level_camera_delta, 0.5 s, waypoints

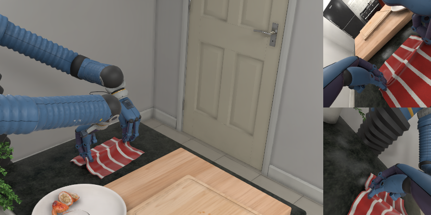R -226 820 1270, 3 100 -2, -74 4 68, 0, tips 14 29 144, 23 43 142, 5 43 143, -9 36 57. L -105 820 1401, -3 100 3, -73 -4 68, 0, tips 15 -30 144, 24 -42 142, 6 -43 143, -9 -36 58. Camera 1777, 1 44 90, 100 -3 0

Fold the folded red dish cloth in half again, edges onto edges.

R499498501500500500501t501515499i498495497m500492496r500500500 L498499500t501485499i497507497m499507496r500500500
